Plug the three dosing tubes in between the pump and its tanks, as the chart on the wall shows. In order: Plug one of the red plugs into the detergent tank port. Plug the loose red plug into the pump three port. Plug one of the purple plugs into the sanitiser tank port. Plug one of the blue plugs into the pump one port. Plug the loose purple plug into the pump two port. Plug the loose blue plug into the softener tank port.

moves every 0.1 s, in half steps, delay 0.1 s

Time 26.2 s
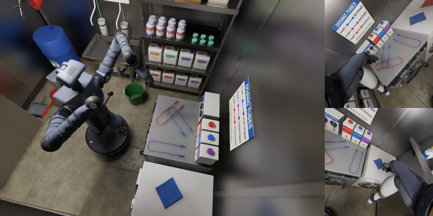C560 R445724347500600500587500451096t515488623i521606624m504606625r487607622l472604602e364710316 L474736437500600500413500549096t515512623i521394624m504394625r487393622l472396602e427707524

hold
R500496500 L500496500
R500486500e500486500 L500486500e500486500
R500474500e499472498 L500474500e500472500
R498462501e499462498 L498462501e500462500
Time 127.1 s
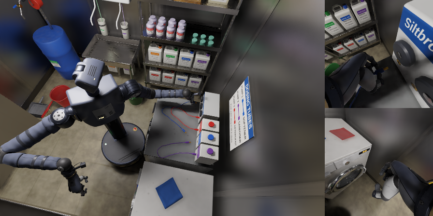C560 R393783270525597504516500401017t517524606i517569607m506544574r490540566l478539559e297725303 L584820448530589466477472407002t518466606i518443608m506455562r490456555l477458551e486790451

L538502492
L532500494502498500500
L522498495
L514496497
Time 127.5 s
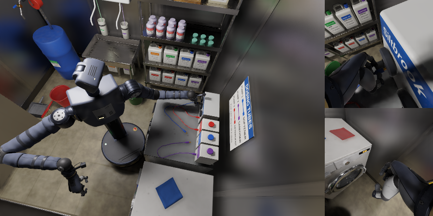C560 R393783270525597504516500401017t517524606i517569607m506544574r490540566l478539559e297725303 L593821446530590468482473405002t518466606i518443608m506455562r490456555l477458551e495788447

L510500499
L510500499
hold
Lt502487494i503514492m500500501l501501500
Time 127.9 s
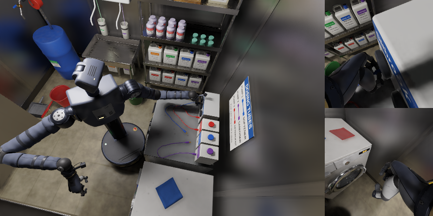C560 R393783270525597504516500401017t517524606i517569607m506544574r490540566l478539559e297725303 L595820446530590468482473405002t517466606i518443608m506455562r490456555l477458551e497787446

L504500500t502485492i503516490
Lt503482491i504518488
Lt503480489i504520486
Lt504478486i505522483
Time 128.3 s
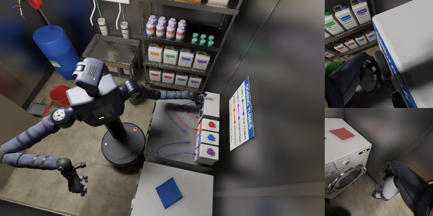C560 R393783270525597504516500401017t517524606i517569607m506544574r490540566l478539559e297725303 L595820446530590469482473405002t516466606i519443608m506455563r490456556l478458551e497787446

L508498498498500498500t504476485i505523482
L512498497498498494500
L516498497499498490500
L518496495499498490500
L520498491497498490500
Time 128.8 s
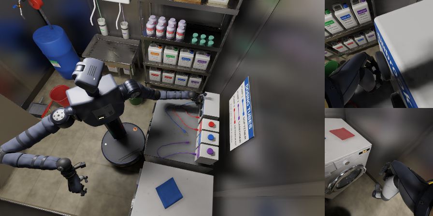C560 R392783270525597504516500401017t517524606i517569607m506544574r490540566l478539559e297725303 L596820446534589468483473405001t514465606i519443608m506455563r490456556l478458551e497788446

L522498491497498490500
L522498491
L524496491
L525496489
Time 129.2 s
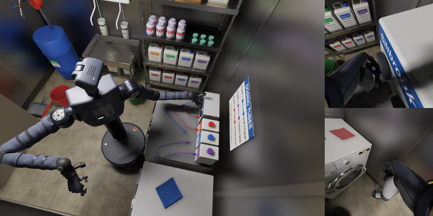C560 R392783270525597504516500401017t517524606i517569607m506544574r490540566l478539559e297725303 L597820446539586468484472405000t511464605i519443608m506455563r490456556l478458551e496789445

L525498489
hold
L524498491
hold
hold
